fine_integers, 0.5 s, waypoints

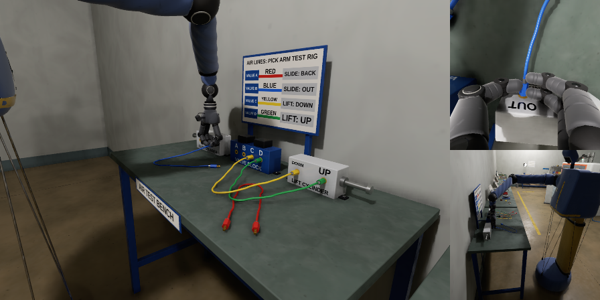R 873 -54 50, 0 0 -100, -5 100 0, 5, tips 0 -16 160, 15 10 161, -15 12 161. Base. Camera 201 -1026 336, 60 76 -25, 79 -62 0
87341,-5445,4957,-839,31390,29,453,0,-1574,15975,1517,1026,16093,-1517,1231,16132,0,0,0

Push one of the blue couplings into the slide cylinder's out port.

88023,-5531,5019,-788,31369,47,0,0,335,14621,1517,-513,15043,-1517,-580,15052,18,7,0
